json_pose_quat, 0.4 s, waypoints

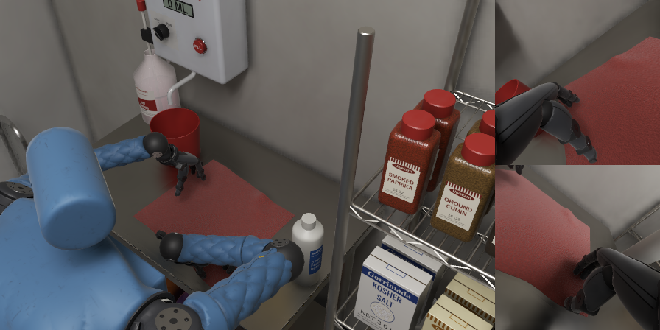R 378 9 918, 0 0 -100, 97 -26 0, 47, tips 17 15 124, 26 79 125, 6 79 125, -15 78 121. L 548 261 970, -12 -5 -99, -99 -5 12, 92, tips 17 7 123, 28 -100 126, 6 -103 125, -18 -102 121. Camera -200 -662 2116, 55 49 -68, 64 -77 -4
{"right": {"position": [0.378, 0.009, 0.918], "rotation": [0.000, 0.793, 0.609, -0.001], "gripper": 0.047, "thumb": [0.017, 0.015, 0.124], "index": [0.026, 0.079, 0.125], "middle": [0.006, 0.079, 0.125], "ring": [-0.015, 0.078, 0.121]}, "left": {"position": [0.548, 0.261, 0.970], "rotation": [0.061, 0.723, -0.687, -0.026], "gripper": 0.092, "thumb": [0.017, 0.007, 0.123], "index": [0.028, -0.100, 0.126], "middle": [0.006, -0.103, 0.125], "ring": [-0.018, -0.102, 0.121]}}

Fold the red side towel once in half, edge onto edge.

{"right": {"position": [0.378, 0.008, 0.930], "rotation": [0.004, 0.792, 0.610, -0.002], "gripper": 0.051, "thumb": [0.017, 0.014, 0.123], "index": [0.026, 0.080, 0.125], "middle": [0.006, 0.081, 0.125], "ring": [-0.015, 0.081, 0.121]}, "left": {"position": [0.499, 0.284, 0.960], "rotation": [0.040, 0.708, -0.705, -0.016], "gripper": 0.065, "thumb": [0.016, -0.003, 0.123], "index": [0.027, -0.081, 0.125], "middle": [0.006, -0.083, 0.125], "ring": [-0.016, -0.083, 0.121]}}
